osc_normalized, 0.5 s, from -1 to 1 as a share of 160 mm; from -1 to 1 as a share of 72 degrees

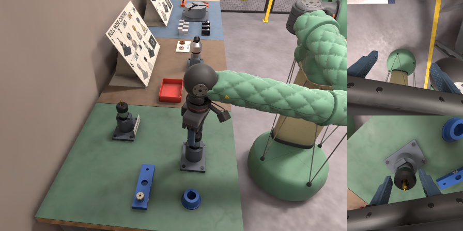R 759 -532 121, 0 -1 -100, 99 -11 0, 56. L 636 78 278, 0 0 -100, 0 -100 0, 110. Camera 1250 -420 677, -68 -26 -69, -35 94 -1

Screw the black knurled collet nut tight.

[0.000, -0.004, 0.002, 0.002, 0.005, 0.739, -0.01, 0.000, 0.000, 0.000, 0.000, 0.000, 0.000, -1.00]
